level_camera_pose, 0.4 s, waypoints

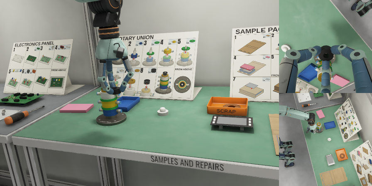R -91 203 760, 0 100 0, -99 0 15, 24, tips 0 -18 146, 17 11 146, -18 11 146. Camera 352, -3 28 96, 100 9 0
R477551440500600500401500515024t500500500i500500500m500500500

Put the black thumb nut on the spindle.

R475545447500600500401500485009t500524486i470483478m532481477
